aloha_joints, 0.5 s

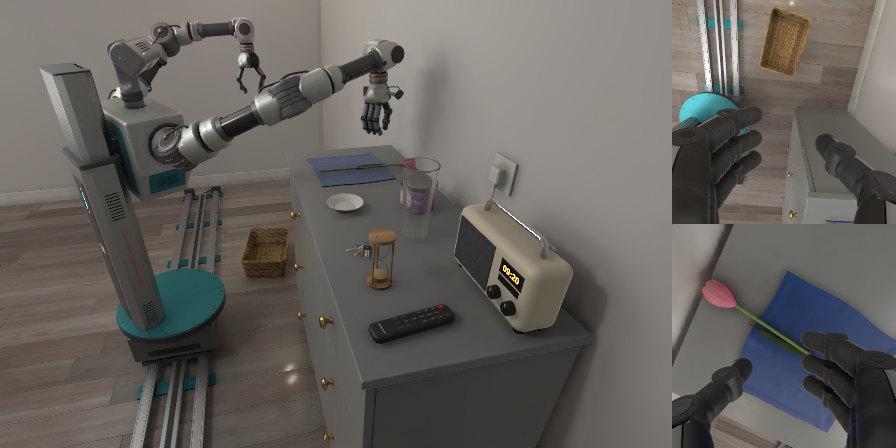R joints 126 43 -127 33 -71 104 -22, 635 -557 979, 1 -7 -100, -99 -10 0, 44, tips 0 -38 145, 23 24 147, 0 24 147, -23 24 147. L joints 135 19 -127 66 -45 93 5, 584 137 1015, 0 0 -100, 87 -50 0, 47, tips 0 37 145, 23 -27 147, 0 -27 147, -23 -27 147. Torso joints 445. Base. Camera -366 -1408 1375, 59 63 -51, 73 -69 0
[2.364, 0.333, -2.209, 1.157, -0.778, 1.626, 0.080, 0.37, 0.000, 0.037, 0.145, 0.023, -0.027, 0.147, 0.000, -0.027, 0.147, -0.023, -0.027, 0.147, 2.194, 0.745, -2.217, 0.580, -1.234, 1.811, -0.377, 0.35, 0.000, -0.038, 0.145, 0.023, 0.024, 0.147, 0.000, 0.024, 0.147, -0.023, 0.024, 0.147, 0.445, 0.000, 0.000, 0.000]

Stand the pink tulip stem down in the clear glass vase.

[2.303, 0.471, -2.207, 1.167, -0.889, 1.624, 0.366, 0.29, 0.000, 0.028, 0.145, 0.023, -0.024, 0.147, 0.000, -0.024, 0.147, -0.023, -0.024, 0.147, 2.056, 0.760, -2.170, 0.556, -1.221, 1.662, -1.024, 0.21, 0.000, -0.024, 0.144, 0.023, 0.019, 0.146, 0.000, 0.019, 0.146, -0.023, 0.019, 0.146, 0.446, 0.000, 0.000, 0.000]
